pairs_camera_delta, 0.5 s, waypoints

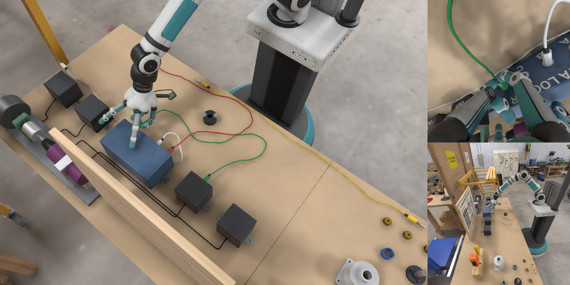R -251 -64 1120, -23 69 68, -58 46 -67, 158, tips 0 28 98, 12 -11 148, 69 95 129, -69 95 130, -5 -9 144. Base. Camera 1008, 1 -48 -88

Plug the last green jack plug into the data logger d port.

position x=+4 y=-3 z=+4 rotation rx=-0.6 ry=-0.5 rz=+0.4 thumb thumb_x=+0 thumb_y=+0 thumb_z=+1 index index_x=-10 index_y=+10 index_z=-7 middle middle_x=-1 middle_y=-1 middle_z=+1 ring ring_x=+0 ring_y=-1 ring_z=+0 little little_x=+9 little_y=+12 little_z=-7 | base forward=+0 left=+0 turn_left=+0.0
